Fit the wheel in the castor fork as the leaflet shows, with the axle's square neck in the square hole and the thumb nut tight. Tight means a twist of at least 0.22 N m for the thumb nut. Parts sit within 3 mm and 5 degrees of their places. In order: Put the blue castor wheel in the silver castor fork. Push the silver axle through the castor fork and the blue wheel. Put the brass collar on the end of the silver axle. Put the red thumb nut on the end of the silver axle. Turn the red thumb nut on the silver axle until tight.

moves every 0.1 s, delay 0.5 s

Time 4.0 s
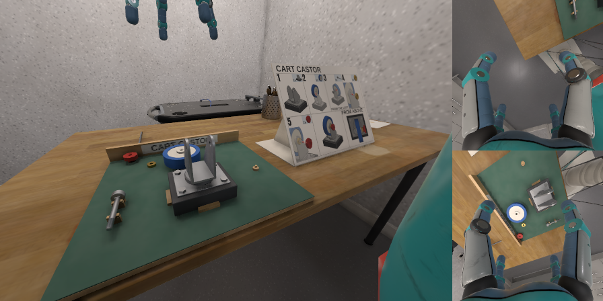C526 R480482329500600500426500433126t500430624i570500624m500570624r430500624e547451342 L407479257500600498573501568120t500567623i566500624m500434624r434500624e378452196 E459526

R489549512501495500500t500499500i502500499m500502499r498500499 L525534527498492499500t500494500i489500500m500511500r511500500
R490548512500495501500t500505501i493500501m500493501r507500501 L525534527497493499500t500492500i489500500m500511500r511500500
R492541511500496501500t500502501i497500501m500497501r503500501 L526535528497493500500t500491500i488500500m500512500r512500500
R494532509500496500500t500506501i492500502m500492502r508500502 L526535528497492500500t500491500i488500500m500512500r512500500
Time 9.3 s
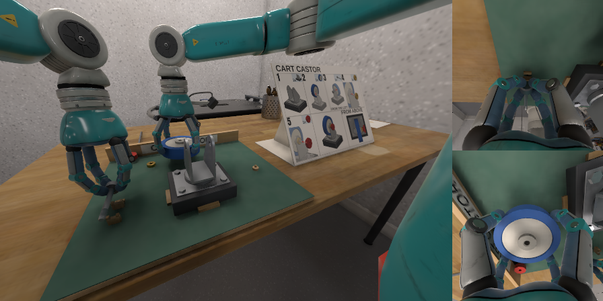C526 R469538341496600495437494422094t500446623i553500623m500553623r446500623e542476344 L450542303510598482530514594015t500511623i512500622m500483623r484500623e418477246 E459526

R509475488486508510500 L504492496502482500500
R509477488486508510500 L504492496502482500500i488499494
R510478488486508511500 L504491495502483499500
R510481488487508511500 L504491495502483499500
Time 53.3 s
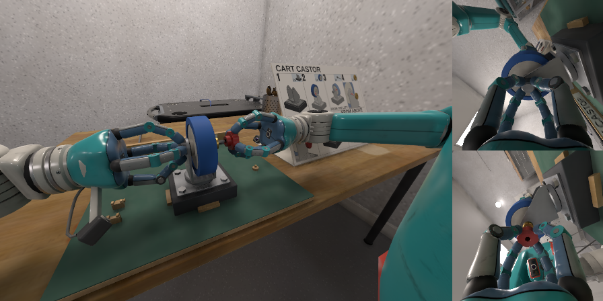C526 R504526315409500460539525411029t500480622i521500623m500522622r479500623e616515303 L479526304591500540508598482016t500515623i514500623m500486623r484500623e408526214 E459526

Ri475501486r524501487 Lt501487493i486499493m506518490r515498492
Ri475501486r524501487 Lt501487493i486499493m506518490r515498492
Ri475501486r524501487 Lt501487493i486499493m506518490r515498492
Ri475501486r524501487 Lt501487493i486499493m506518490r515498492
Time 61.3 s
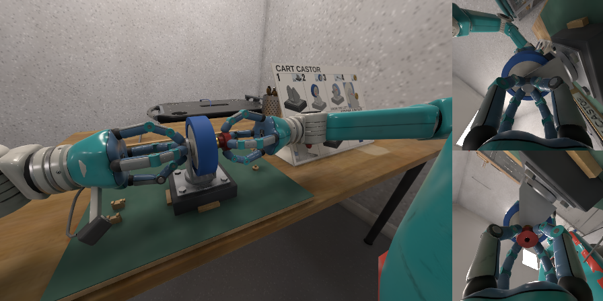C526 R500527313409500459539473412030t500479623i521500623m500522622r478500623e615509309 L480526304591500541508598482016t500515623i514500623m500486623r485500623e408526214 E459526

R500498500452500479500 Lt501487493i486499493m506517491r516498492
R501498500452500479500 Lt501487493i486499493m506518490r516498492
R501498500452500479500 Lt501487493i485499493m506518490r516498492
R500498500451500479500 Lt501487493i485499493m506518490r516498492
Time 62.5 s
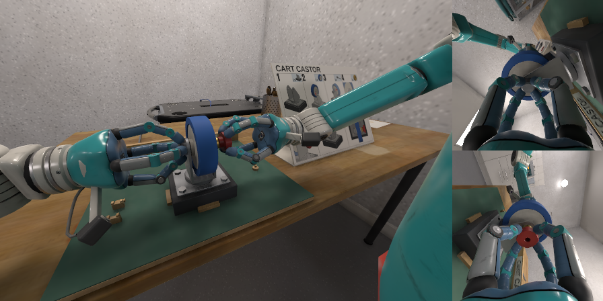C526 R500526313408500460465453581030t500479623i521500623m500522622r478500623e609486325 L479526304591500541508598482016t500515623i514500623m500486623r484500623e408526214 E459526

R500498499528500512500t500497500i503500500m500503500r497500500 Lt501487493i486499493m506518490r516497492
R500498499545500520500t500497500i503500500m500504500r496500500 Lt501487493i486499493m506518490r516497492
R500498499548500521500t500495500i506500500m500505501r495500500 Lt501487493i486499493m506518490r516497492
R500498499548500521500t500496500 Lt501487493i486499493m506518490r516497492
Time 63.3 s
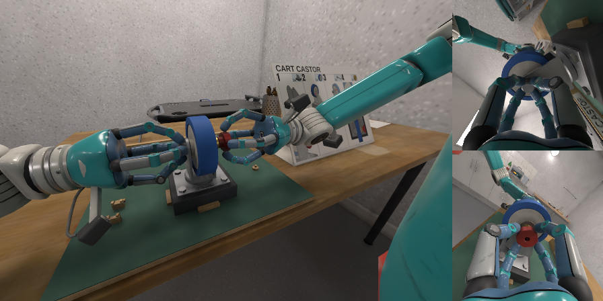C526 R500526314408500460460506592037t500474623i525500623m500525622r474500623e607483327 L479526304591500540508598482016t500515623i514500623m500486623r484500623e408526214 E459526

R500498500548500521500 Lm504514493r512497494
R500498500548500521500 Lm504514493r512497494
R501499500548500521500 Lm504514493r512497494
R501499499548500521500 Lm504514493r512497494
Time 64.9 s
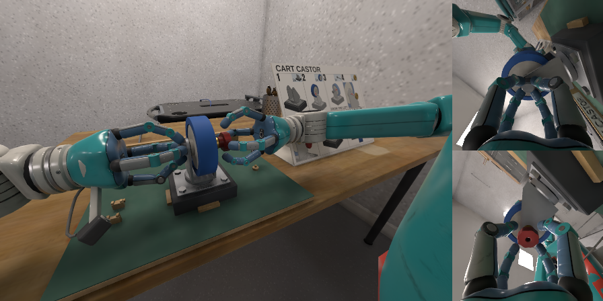C526 R500526314409501459541499409046t500470623i530500623m500529623r471500623e614511308 L479526304591500540508598482017t500516623i515500623m500486623r484500623e408526214 E459526

R501498499548500521500t500504500i495500500m500496500r504500500 Lm504514493r512497494
R501498499548500521500t500505500m500495500r505500500 Lm504514493r512497494
R500498500544500520500t500505500i494500500m500495500r505500500 Lm504514493r512497494
R500498500528500512500t500505500i494500500m500495500r505500500 Lm504514493r512497494
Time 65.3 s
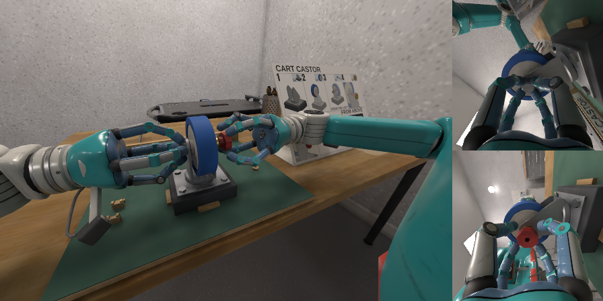C526 R500526314408500460529571435046t500470623i530500623m500529623r471500623e612522300 L479526304591500540508598482017t500516623i515500623m500486623r484500623e408526214 E459526

R501498500510500504500t500505500i494500500m500495500r505500500 Lm504514493r512497494
R501499499t500503500i494500500m500495500r501500500 Lm504514493r512497494
Rt500502499i497500499m500498499r502500499 Lm504514493r512497494
R500499499496500499500t500508496i489500494m500489495r512500495 Lm504514493r512497494
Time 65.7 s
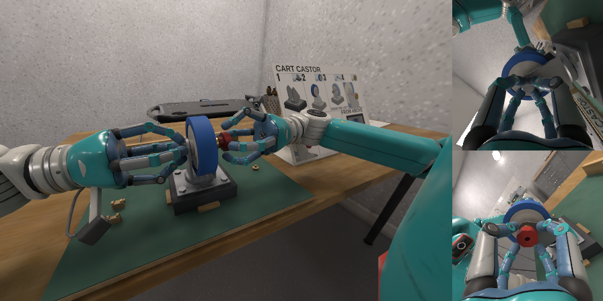C526 R500526314408500460500600501040t500473623i527500623m500527623r473500623e607532292 L479526304591500540508598482017t500516623i515500623m500486623r484500623e408526214 E459526

R500498499480500491500t500515493i480500489m500481490r521500490 Lm504514493r512497494
R500498499462500483500t500513494i482500491m500483492r519500492 Lm504514493r512497494
R501498500453500480500t500513494i482500491m500483492 Lm504514493r512497494
R501498500451500479500t500513494i481500491m500482492r519500491 Lm504514493r512497494
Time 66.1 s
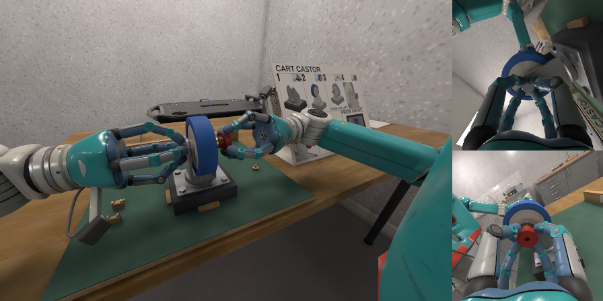C526 R500526314408500460489596526033t500477624i522500624m500523624r476500624e605534290 L479526304591500540508598482017t500516623i515500623m500486623r484500623e408526214 E459526

R501498500452500479500t500514494i480500491m500481491r520500491 Lt501490495i489499495m504514493r513497494
R501498500453500479500t500515493i479500489m500479490r522500489 Lm505514493r513497494
R501498500452500479500t500517492i477500488m500477489r524500488 Lm505514493r512497494
R501498500452500479500i476500487m500477488 Lm505514493r512497494
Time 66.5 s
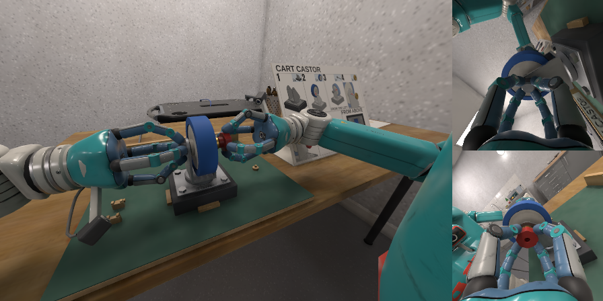C526 R500526314408500460502600496030t500478623i521500623m500522622r477500623e607531292 L480526304591500540508598482017t500516623i515500623m500486623r484500623e408526214 E459526

R501498500452500479500 Lm505514493r512497494
R500498500452500479500 Lm505514493r512497494
R500498500452500479500 Lm505514493r512497494
R501498500452500479500 Lm505514493r512497494
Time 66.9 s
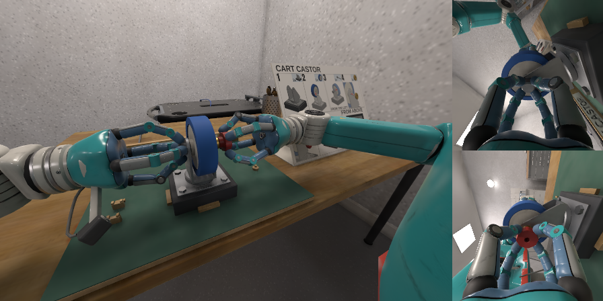C526 R500526314409500460530567432030t500478623i521500623m500522622r478500623e612522299 L480526304591500540508598482017t500516623i514500623m500486623r484500623e408526214 E459526

R501498500453500479500 Lm505514493r512497494
R501498500452500479500 Lm505514493r512497494
R500498500452500479500 Lm505514493r512497494
R500498500453500479500 Lm505514493r512497494
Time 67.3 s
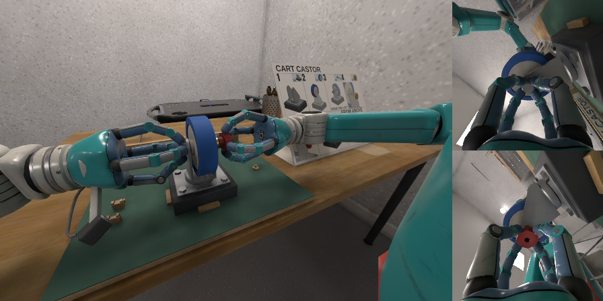C526 R500527313409500459541493409030t500479623i521500623m500521622r478500623e614512307 L480526304591500540508598482017t500516623i515500623m500486623r484500623e408526214 E459526

R500498500452500479500 Li488499494m505515492r513497493
R500498500452500479500 Li488499494m505515492r513497493
R500498500452500479500 Li488499494m505515492r513497493
R500498500452500479500 Li488499494m505515492r513497493
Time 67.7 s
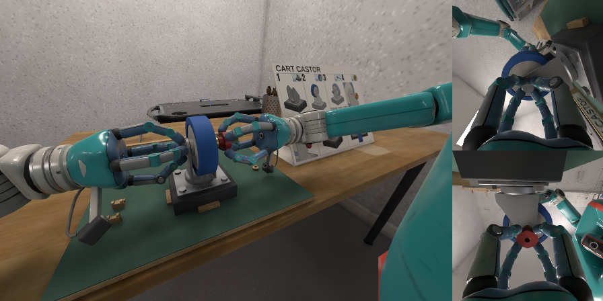C526 R500526313409500459527424441030t500479623i521500623m500521622r478500623e614503314 L479526304591500541508598482017t500516623i515500623m500486623r484500623e408526214 E459526

R500499500453500479500 Li488499494m505515492r513497494
R500499500453500479500 Lt501489494m505515492r513497494
R500499500452500479500 Lm505515492r513497494
R500499500452500479500 Li488499494m505515492r513497493
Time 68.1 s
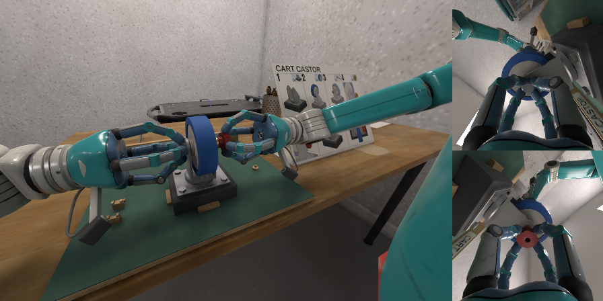C526 R500526313409500460497400509029t500479623i521500623m500521622r478500623e612494320 L479526304591500541508598482016t500516623i514500623m500486623r484500623e408526214 E459526

R500499500452500479500 Li488499494m505515492r513497494
R500499500452500479500t500513495i482500492m500482492r518500492 Li488499494m505515492r513497494
R500499500452500479500t500504499i493500498m500494498r506500498 Li488499494m505515492r513497494
R500499500459500482500t500499500i501500500m500501500r499500500 Li488499494m505515492r513497494
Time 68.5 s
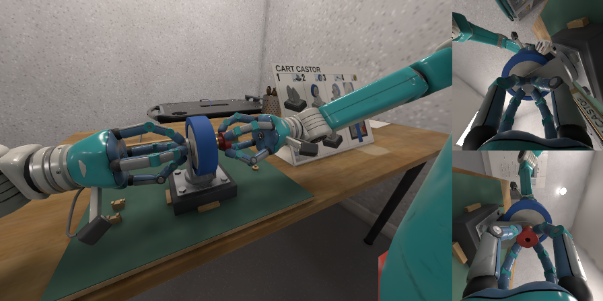C526 R500526313408500460469437571029t500479623i521500623m500521622r478500623e609487324 L479526304591500541508598482016t500516623i514500623m500486623r484500623e408526214 E459526

R500499499493500497500t500498500i502500500m500502500r498500500 Li488499494m505515492r513497494
R500499499529500512500t500497500i503500500m500503500r497500500 Li488499494m505515492r513497494
R500499499545500520500t500497500i504500500m500504500r496500500 Lt501491495i490500495m504514493r512497494
R500498499548499522500t500495499i507500499m500505500r495500500 Lm504514493r512497494
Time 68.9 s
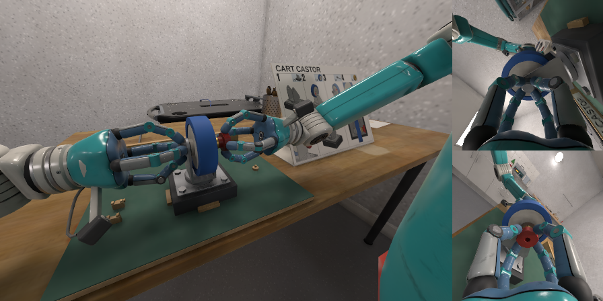C526 R500526313408500460460511591030t500478623i521500623m500521622r478500623e606483327 L480526304591500541508598482016t500515623i514500623m500486623r484500623e408526214 E459526

R501498499548500521500m500505500 Lm504514493r512497494
R501498499548500521500t500497500i503500500 Lm504513493r512497495
R500497499548500521500 Lm504513493r511497495
R500498500549500521500 Lm504513493r511497495
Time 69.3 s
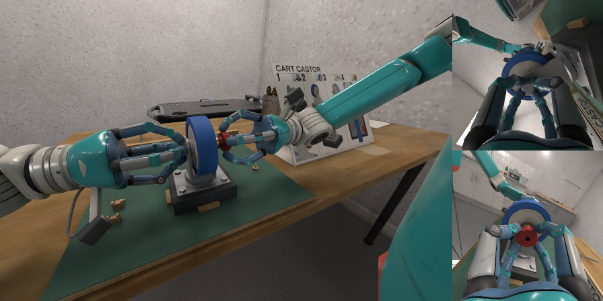C526 R500526314408500460462526589035t500475623i524500623m500523623r476500623e606482327 L480526304591500540508598482016t500515623i514500623m500486623r484500623e408526214 E459526

R500498499549500522500 Lm504513494r512497495
R501498499548500521500 Lm504513494r512497495
R501498499547500521500 Lt501491496m504513494r512497495
R500498499548500521500 Lm504514493r512497494
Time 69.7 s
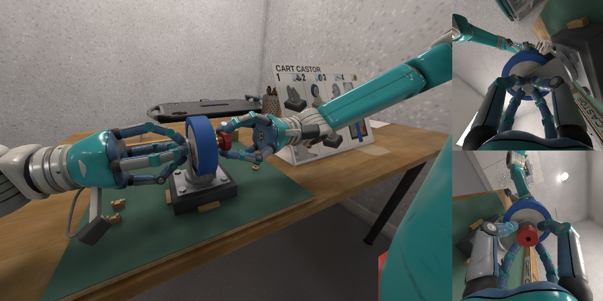C526 R500526313408500460466449579045t500471623i530500623m500529623r471500623e609486325 L480526304591500540508598482017t500516623i515500623m500486623r484500623e408526214 E459526

R500499500548500521500 Lm504514493r512497494
R501498499548500521500 Lm504514493r512497494
R501498499547500521500 Lm504513493r511497494
R500498499547500521500 Lm504514493r511497494
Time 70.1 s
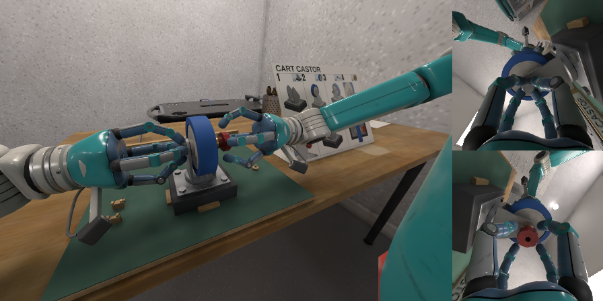C526 R500526313408500460491403521046t500470623i530500623m500530623r471500623e611492321 L480526304591500540508598482017t500516623i515500623m500486623r484500623e408526214 E459526

R500498500548500521500 Lm504513493r511497494
R500498500548500521500 Lm504513494r511497495
R501499499548500521500 Lm504513494r511497495
R501499499547500521500 Lm504513493r511497495
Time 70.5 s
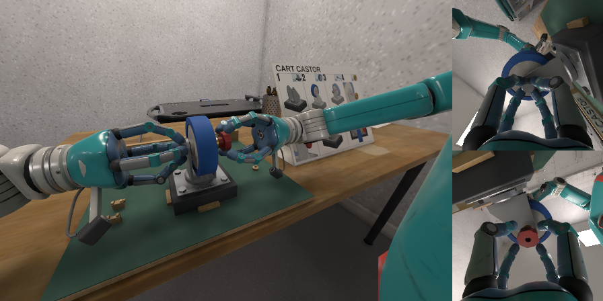C526 R500526313409500459522416451046t500470623i529500623m500530623r471500623e614499316 L480526304591500540508598482017t500516623i515500623m500486623r484500623e408526214 E459526

R500498499548500521500 Lm504514493r511497495
R500499500548500521500 Lm504514493r512497495
R501498500547500521500 Lm504513494r511497495
R500498500547500521500 Lm504513494r512497495
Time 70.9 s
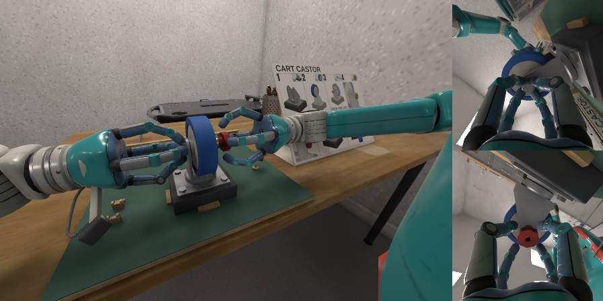C526 R500526313409500459540479411046t500470623i529500623m500530623r471500623e614509309 L480526304591500540508598482017t500516623i515500623m500486623r484500623e408526214 E459526

R500498499548500521500 Lm504513493r512497494
R500499499548500521500t500504500i496500500m500496500r504500500 Lm504514493r512497495
R501499499548500521500t500505500i495500500r505500500 Lm504514493r511497495
R501498499545500520500t500505500i495500500m500496500r505500500 Lm504513493r511497494
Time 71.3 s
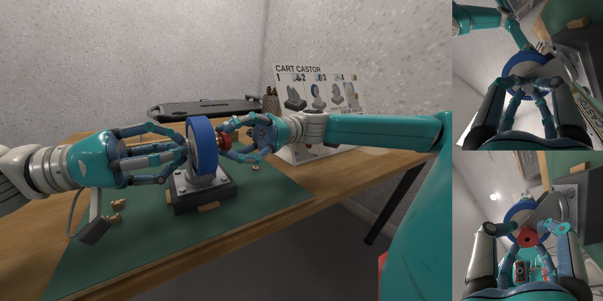C526 R500526314409501460534555424046t500470623i529500623m500530623r471500623e613519302 L480526304591500540508598482017t500516623i515500623m500486623r484500623e408526214 E459526

R500498499528500513500t500505500i495500500m500496500r505500500 Lm504513493r512497494
Rt500505500i495500500m500496500r505500500 Lm504513493r511497494
Rt500505500i495500500m500496500r505500500 Lm504513494r511497495
Rt500500499i499500500m500496500r501500500 Lm504513494r511497495
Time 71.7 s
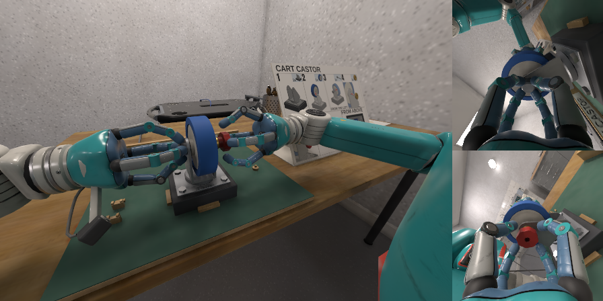C526 R500526314408501460508598482045t500471623i529500623m500529623r471500623e609529294 L480526304591500540508598482017t500516623i515500623m500486623r484500623e408526214 E459526

R500498500497500498500t500502499i498500499m500499500r502500499 Lm504513494r511497495
R500498500480500491500t500508496i489500495m500491496r511500495 Lm504513493r511497495
R500498499462500483500t500515494i480500491m500483492r520500491 Lm504514493r511497495
R500499500453500480500t500519491i475500486m500476487r526500486 Lm504514493r511497495
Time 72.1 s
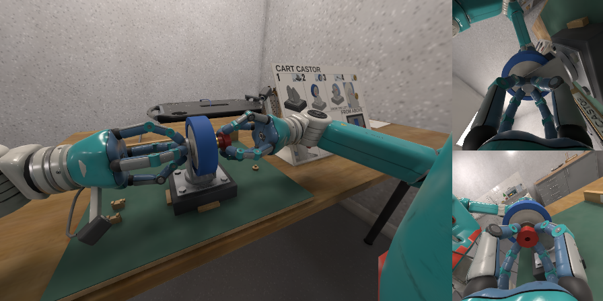C526 R500526314408500460489596525034t500477623i523500623m500524623r477500623e605535289 L480526304591500540508598482017t500516623i515500623m500486623r484500623e408526214 E459526

R501499500452500479500i476500487m500477488 Lm504513493r511497495
R501498500452500479500r525500487 Lm504513493r511497495
R501498500452500479500 Lm504513493r511497495
R501498500451500479500 Lm504513494r511497495
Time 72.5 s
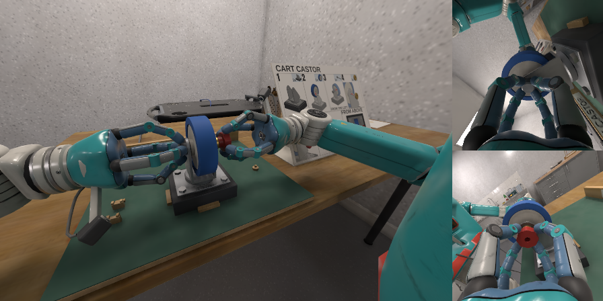C526 R500526314408500460495599513032t500478623i522500623m500523623r477500623e606533291 L479526304591500540508598482017t500516623i515500623m500486623r484500623e408526214 E459526

R501498500452500479500 Lm504513494r511497495
R501498500452500479500 Lm504513494r511497495
R501498500452500479500 Lm504514493r511497495
R501498500452500479500 Lm504514493r511497495
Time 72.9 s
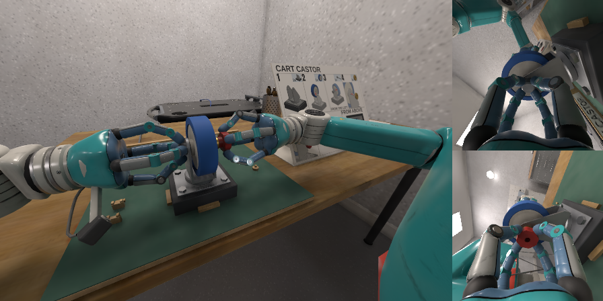C526 R500526314408500460524580446029t500479623i521500623m500521622r479500623e611525298 L480526304591499540508598482017t500516623i515500623m500486623r484500623e408526214 E459526

R501498500452500479500 Lm504514493r511497495
R501498500453500479500 Lm504513493r511497495
R501498500452500479500 Lm504513493r511497495
R500498500452500479500 Lm504513493r511497495
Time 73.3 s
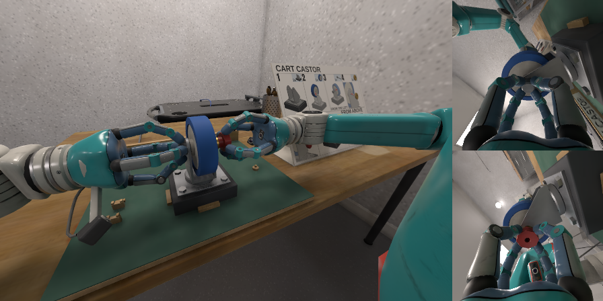C526 R500526313409500460540513409029t500479623i521500623m500521622r479500623e614515305 L480526304591500540508598482017t500516623i514500623m500486623r484500623e408526214 E459526

R500498500452500479500 Lm504513493r511497495
R500498500452500479500 Lm504513493r511497495
R500498500452500479500 Lm504513493r511497495
R501498500452500479500 Lm504513494r511497495
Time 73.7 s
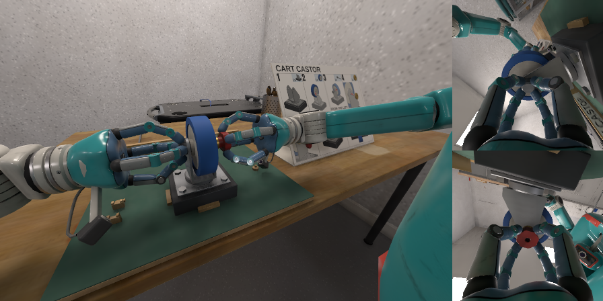C526 R500526313409500460532439428029t500479623i521500623m500521622r479500623e614505312 L480526304591500541508598482017t500516623i514500623m500486623r484500623e408526214 E459526

R500498500453500479500 Lm504513494r511497495
R500498500453500479500 Lm504513494r511497495
R501498500452500479500 Lm504513493r511497495
R501498500452500480500 Lm504513493r511497495
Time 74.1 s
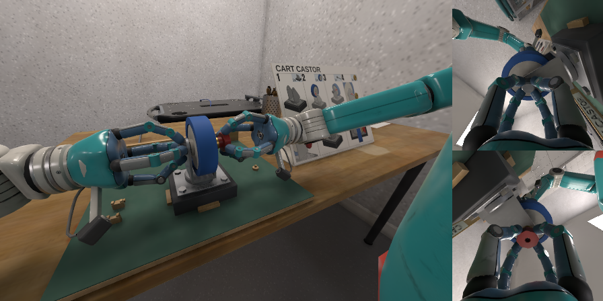C526 R500526313409500460504401490029t500479623i521500622m500521622r479500623e612496318 L480526304591500541508598482017t500516623i514500623m500486623r484500623e408526214 E459526

R500498500452500479500 Lm504514493r511497495
R500498500452500479500 Lm504513493r511497495
R501498500452500479500t500513494i482500492m500482492r519500491 Lm504513493r511497495
R501499500452500479500t500505499i493500498m500494498r507500498 Lm504513493r511497495
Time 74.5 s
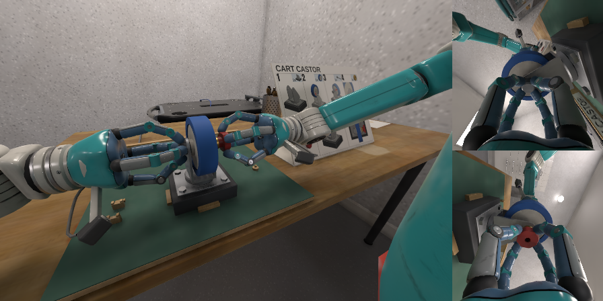C526 R500526313409500460474423558029t500479623i521500622m500521622r479500623e610489323 L480526304591500541508598482017t500516623i514500623m500486623r484500623e408526214 E459526

R500499500459500482500t500499500i501500500m500501500r499500500 Lm504513493r511497495
R500498500493500497500t500498500i502500500m500502500r498500500 Lm504513494r511497495
R500498499529500513500t500497499i503500499m500503499r497500499 Lm504513494r511497495
R500498499545500520500t500497499i504500499m500504499r497500499 Lm504513494r511497495
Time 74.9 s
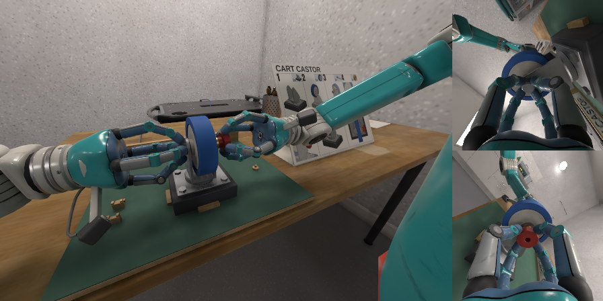C526 R500526313408500460460492591029t500479623i521500623m500521622r479500623e607484326 L480526304591500541508598482017t500516623i514500623m500486623r484500623e408526214 E459526

R500498499548500521500t500494500i506500500m500506501r494500500 Lm504513493r511497495
R500498499549500522500t500495500m500505501r495500500 Lm504513493r511497495
R500498499549500522500 Lm504513493r511497495
R501498499548500521500t500499500 Lm504513493r511497495
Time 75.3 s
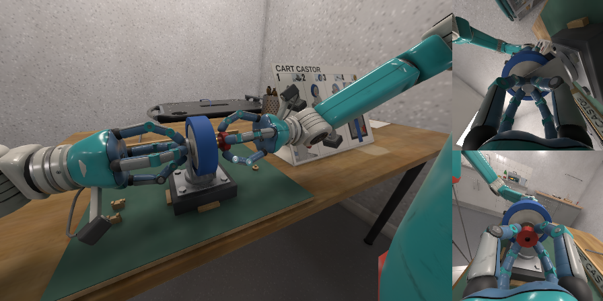C526 R500526314408500460463541583033t500477623i523500623m500523623r476500624e605481328 L480526304591500540508598482017t500516623i514500623m500486623r484500623e408526214 E459526

R501498499548500521500 Lm504513494r511497495
R500498499548500521500 Lm504513494r511497495
R500499500548500521500 Lm504513494r511497495
R501499499548500521500 Lm504513493r511497495
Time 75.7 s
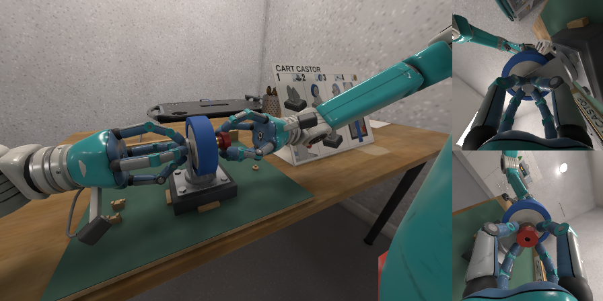C526 R499526313408500460462466586044t500471623i528500623m500528623r472500623e608485326 L480526304591500540508598482017t500516623i514500623m500486623r484500623e408526214 E459526

R501498499548500521500 Lm504513493r511497495
R500498499548500521500 Lm504513493r511497495
R500498500548500521500 Lm504513494r511497495
R501498500548500521500 Lm504513494r511497495
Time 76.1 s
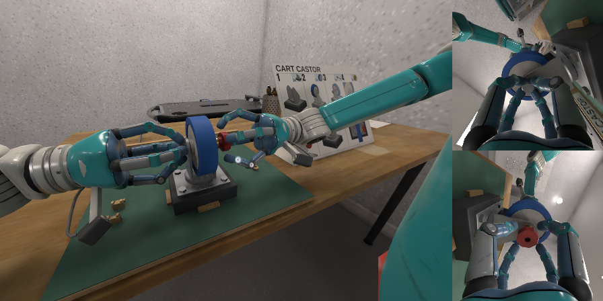C526 R500526313408500460483409538046t500470623i529500623m500529623r470500623e610491322 L480526304591500540508598482017t500516623i514500623m500486623r484500623e408526214 E459526

R501499499548500521500 Lm504513494r511497495
R500499499548500522500 Lm504513493r511497495
R500498500548500522500 Lm504513493r511497495
R500498500548500521500 Lm504513493r511497495
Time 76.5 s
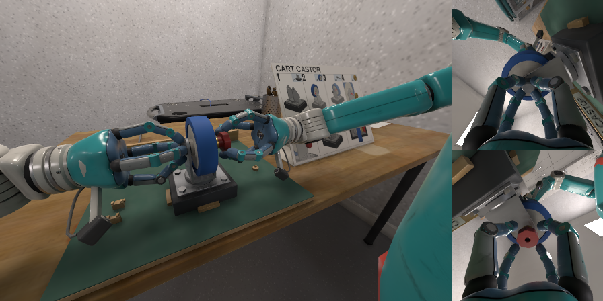C526 R500526313409500459515407467046t500470623i529500623m500529623r470500623e613498317 L480526304591500540508598482017t500516623i514500623m500486623r484500623e408526214 E459526

R500498499548500521500 Lm504513493r511497495
R500498499548500521500 Lm504513494r511497495
R501498499548500521500 Lm504513494r511497495
R501498499548500521500 Lm504513494r511497495
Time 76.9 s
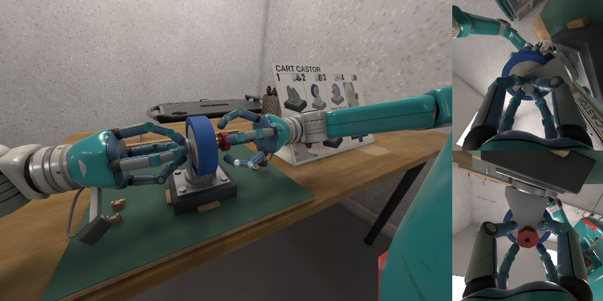C526 R500526313409500460537461416046t500470623i529500623m500529623r470500623e614507311 L480526304591500540508598482017t500516623i514500623m500486623r484500623e408526214 E459526

R500498500548500521500 Lm504513493r511497495
R500498500548500521500 Lm504513493r511497495
R500499500548500521500 Lm504513493r511497495
R500499499548500521500 Lm504513493r511497495
